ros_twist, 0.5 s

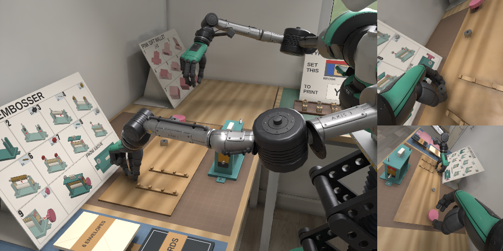R 552 -340 913, 0 1 -100, 50 87 1, 28, tips 15 25 124, 23 69 126, 6 68 126, -10 40 66, -21 39 60. L 696 48 762, 0 0 -100, -62 79 0, 21, tips 15 -28 125, 24 -63 126, 6 -64 126, -10 -40 66, -21 -39 60. Base. Camera 459 859 1295, 9 -90 -42, -99 -10 1

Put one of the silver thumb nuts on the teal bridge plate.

right_twist: {linear: {x: 0.000, y: 0.000, z: 0.000}, angular: {x: 0.00, y: 0.00, z: 0.00}}
right_gripper: {position: 0.028}
right_thumb: {thumb_x: 0.000, thumb_y: 0.000, thumb_z: 0.000}
right_index: {index_x: 0.000, index_y: 0.000, index_z: 0.000}
right_middle: {middle_x: 0.000, middle_y: 0.000, middle_z: 0.000}
right_ring: {ring_x: 0.000, ring_y: 0.000, ring_z: 0.000}
right_little: {little_x: 0.000, little_y: 0.000, little_z: 0.000}
left_twist: {linear: {x: 0.000, y: 0.000, z: 0.000}, angular: {x: 0.00, y: 0.00, z: 0.00}}
left_gripper: {position: 0.003}
left_thumb: {thumb_x: 0.005, thumb_y: -0.035, thumb_z: -0.014}
left_index: {index_x: -0.003, index_y: 0.017, index_z: -0.007}
left_middle: {middle_x: 0.000, middle_y: 0.016, middle_z: -0.011}
left_ring: {ring_x: 0.000, ring_y: 0.000, ring_z: -0.011}
left_little: {little_x: 0.002, little_y: 0.000, little_z: -0.008}
cmd_vel: {linear: {x: 0.000, y: 0.000}, angular: {z: 0.000}}
